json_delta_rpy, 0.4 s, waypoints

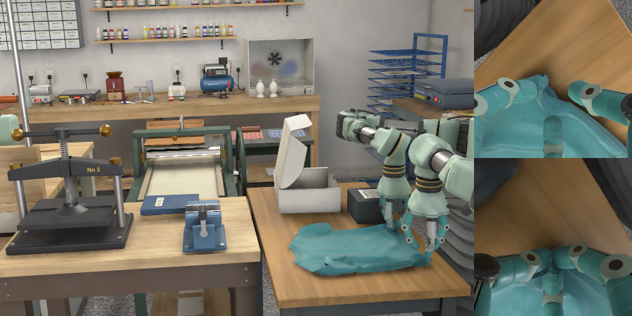R 334 -73 25, -4 2 -100, -38 93 4, 2, tips 0 -9 144, 8 2 143, -8 4 143. L 335 147 62, -4 -2 -100, 21 98 -3, 32, tips 0 24 146, 21 -12 147, -21 -12 147. Base. Camera 860 1265 622, -6 -96 -27, -100 7 -3

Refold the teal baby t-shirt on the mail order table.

{"right": {"position": {"x": 0.2, "y": -0.3, "z": -0.1}, "grip": 0.10, "thumb": {"thumb_x": 0.0, "thumb_y": 18.7, "thumb_z": -11.9}, "index": {"index_x": -23.7, "index_y": -11.3, "index_z": -19.0}, "middle": {"middle_x": 23.4, "middle_y": -13.9, "middle_z": -18.5}}, "left": {"position": {"x": 135.5, "y": -62.8, "z": 34.5}, "rotation": {"roll": -2.5, "pitch": -2.4, "yaw": 5.9}, "index": {"index_x": 0.8, "index_y": -0.6, "index_z": -0.3}, "middle": {"middle_x": -0.6, "middle_y": -0.7, "middle_z": -0.6}}}
